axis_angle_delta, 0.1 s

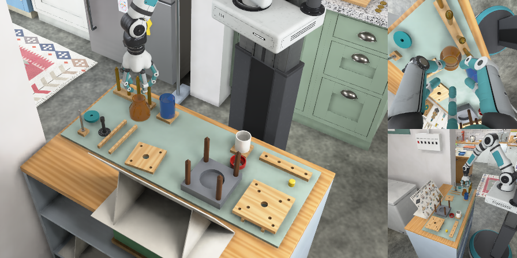R 531 -102 166, 0 0 -100, -32 95 0, 57, tips 0 -36 147, 35 -11 146, 22 29 146, -21 30 147, -34 -11 147. Base. Camera 1360 1018 1333, -50 -50 -71, -72 69 2

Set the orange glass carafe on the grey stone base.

position: 0.0 0.0 -0.1; thumb: 0.0 0.1 0.0; index: 0.0 0.0 0.0; middle: 0.0 0.0 0.0; ring: 0.0 -0.1 0.0; little: 0.0 0.0 0.0
base: 0.0 0.0 0.0
